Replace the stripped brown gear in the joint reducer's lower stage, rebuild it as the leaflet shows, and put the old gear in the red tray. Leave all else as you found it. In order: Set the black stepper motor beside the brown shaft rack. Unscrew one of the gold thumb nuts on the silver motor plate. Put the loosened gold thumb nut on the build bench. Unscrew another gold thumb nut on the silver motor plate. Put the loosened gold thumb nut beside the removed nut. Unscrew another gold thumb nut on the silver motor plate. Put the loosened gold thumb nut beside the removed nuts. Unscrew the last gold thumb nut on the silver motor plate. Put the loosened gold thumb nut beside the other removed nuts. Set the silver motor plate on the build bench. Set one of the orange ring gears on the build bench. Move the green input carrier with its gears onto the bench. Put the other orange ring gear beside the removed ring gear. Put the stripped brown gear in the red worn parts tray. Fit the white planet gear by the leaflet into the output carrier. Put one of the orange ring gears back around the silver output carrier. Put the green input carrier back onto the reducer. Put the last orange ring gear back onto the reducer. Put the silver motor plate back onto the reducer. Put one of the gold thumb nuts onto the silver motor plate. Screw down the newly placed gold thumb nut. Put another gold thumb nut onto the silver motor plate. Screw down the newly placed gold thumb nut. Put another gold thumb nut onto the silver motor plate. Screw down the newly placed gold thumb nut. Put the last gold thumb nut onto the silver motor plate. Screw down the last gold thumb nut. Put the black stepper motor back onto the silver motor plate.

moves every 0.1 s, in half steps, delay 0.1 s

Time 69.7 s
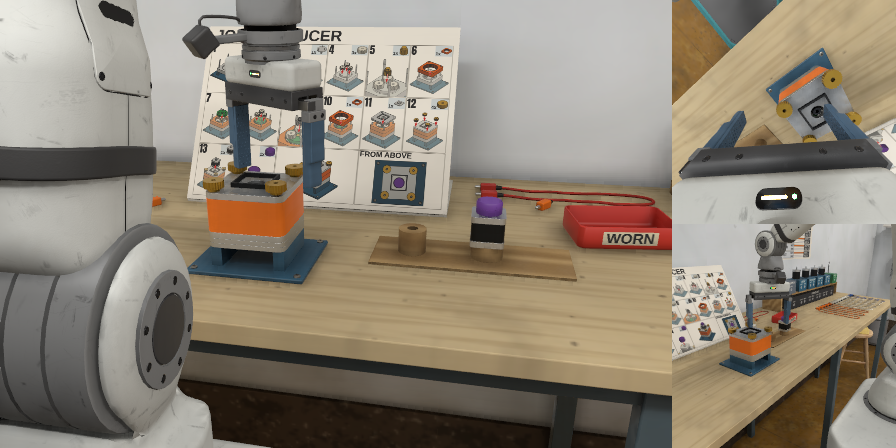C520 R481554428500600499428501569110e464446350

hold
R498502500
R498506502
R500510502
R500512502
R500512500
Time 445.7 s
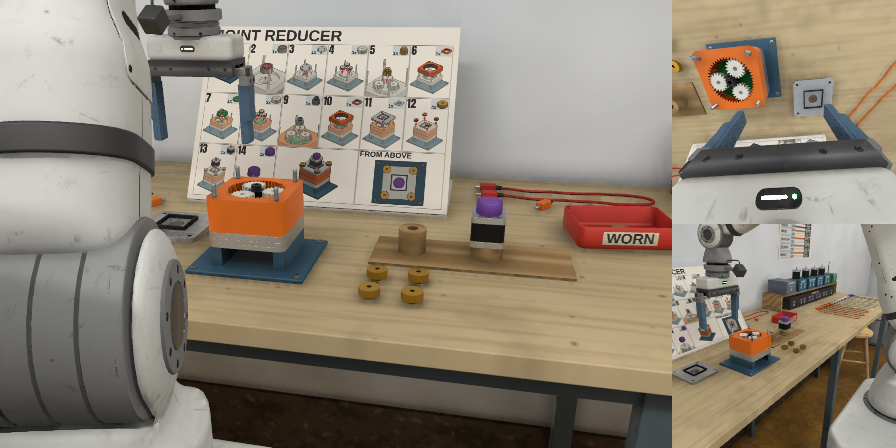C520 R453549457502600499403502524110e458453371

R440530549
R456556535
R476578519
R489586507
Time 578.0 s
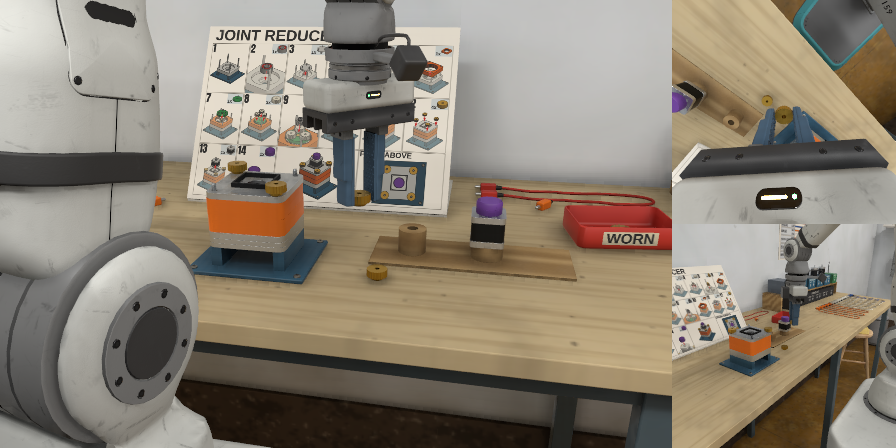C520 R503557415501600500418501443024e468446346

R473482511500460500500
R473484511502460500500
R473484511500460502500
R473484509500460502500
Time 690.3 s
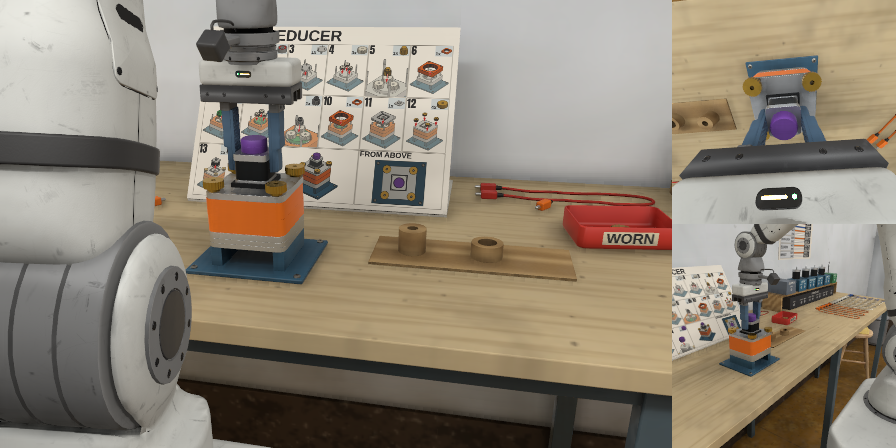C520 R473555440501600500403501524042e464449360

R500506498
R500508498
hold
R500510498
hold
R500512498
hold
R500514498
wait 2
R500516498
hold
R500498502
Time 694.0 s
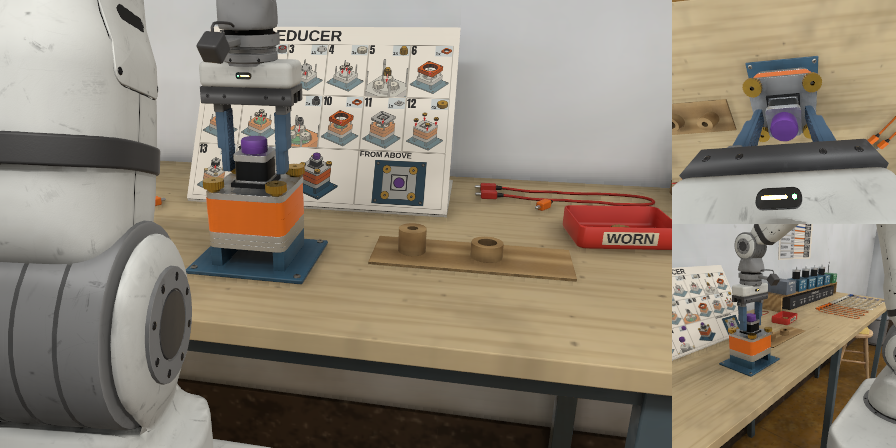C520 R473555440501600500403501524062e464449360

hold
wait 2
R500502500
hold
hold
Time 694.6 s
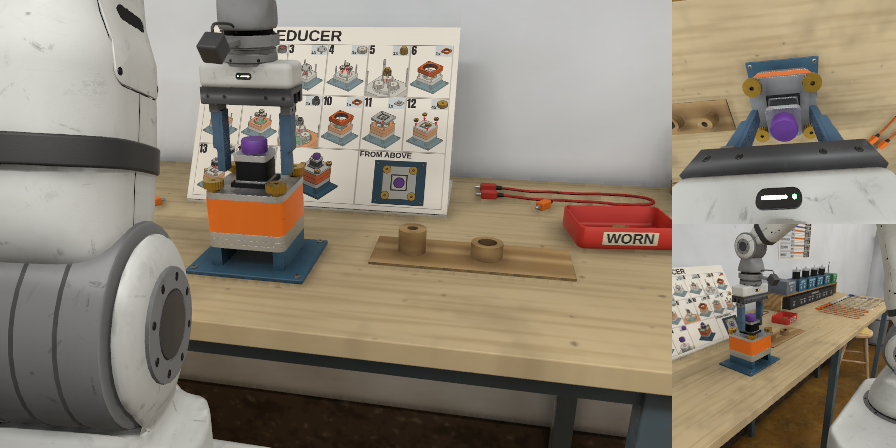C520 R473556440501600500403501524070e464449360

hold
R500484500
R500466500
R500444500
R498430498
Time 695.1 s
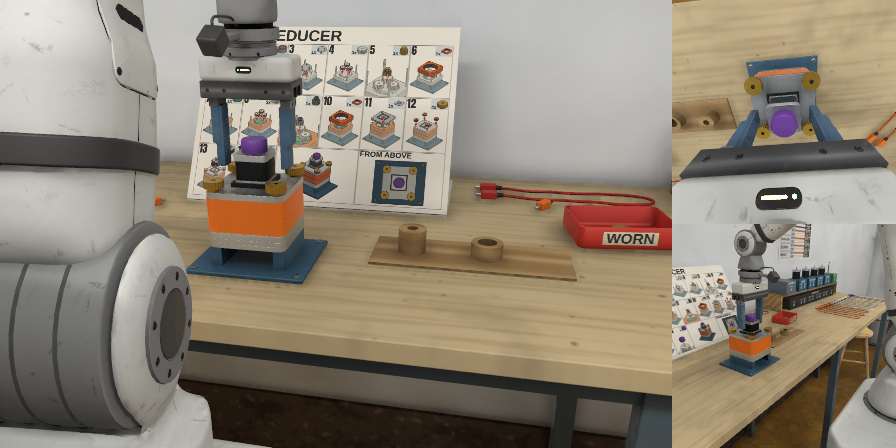C520 R473553440501600500403501524070e464448359

R495420487
R493418473
R490426450
R488438434
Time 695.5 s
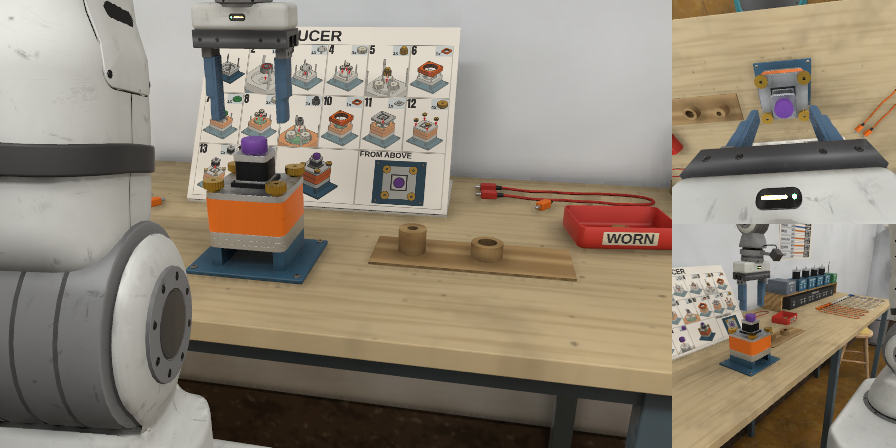C520 R472537438501600500403501524070e463446350

R485454426
R482464429
R484476444
R489482458
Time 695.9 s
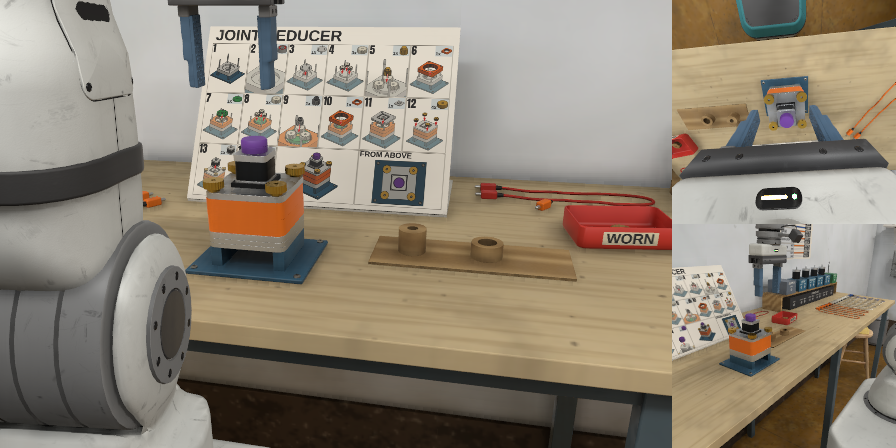C520 R469527424501600500403501524070e461444334

R494492479
hold
R500500500
hold
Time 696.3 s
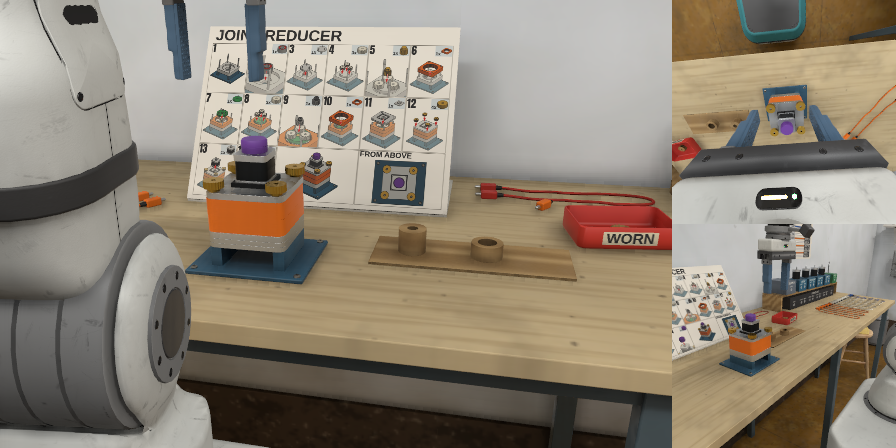C520 R468525418501600500403501524070e460444328

hold
hold
hold
hold
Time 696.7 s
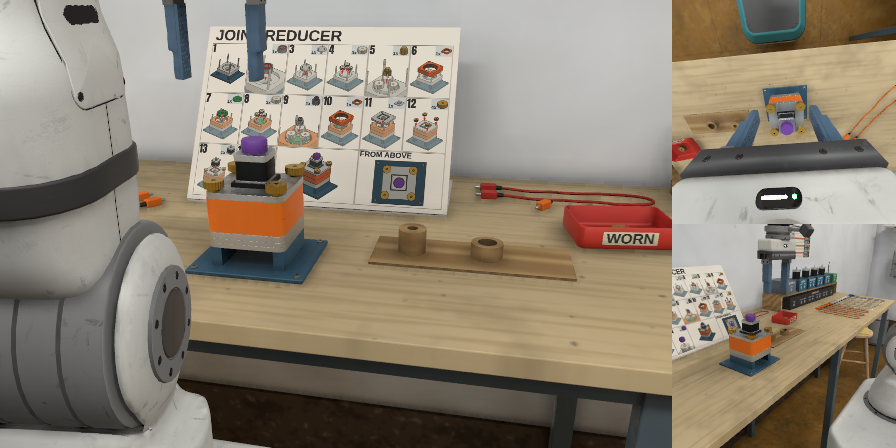C520 R468525418501600500403501524070e460444328

hold
hold
hold
hold
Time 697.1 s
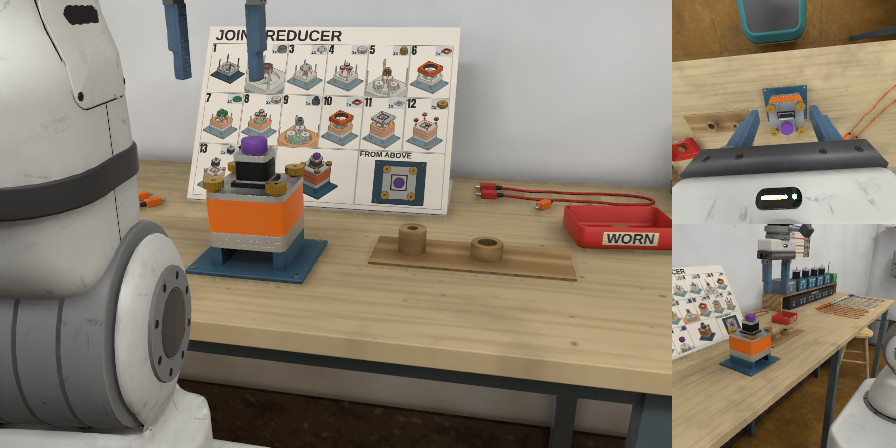C520 R468525418501600500403501524070e460444328

hold
hold
hold
hold
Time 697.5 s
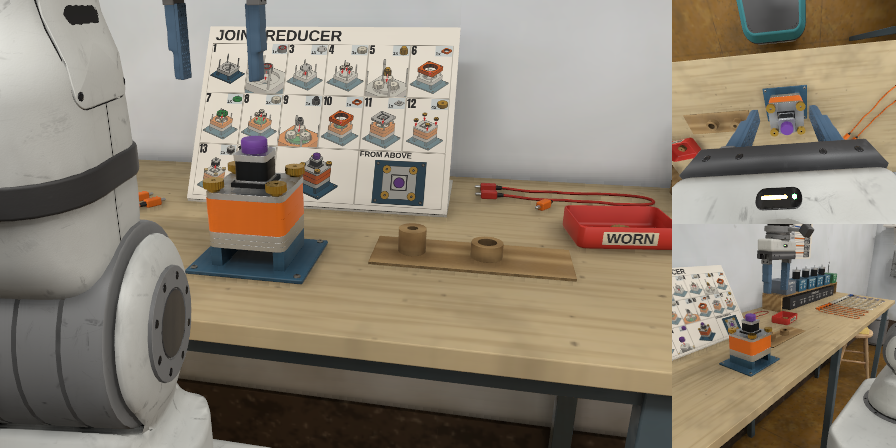C520 R468525418501600500403501524070e460444328

done
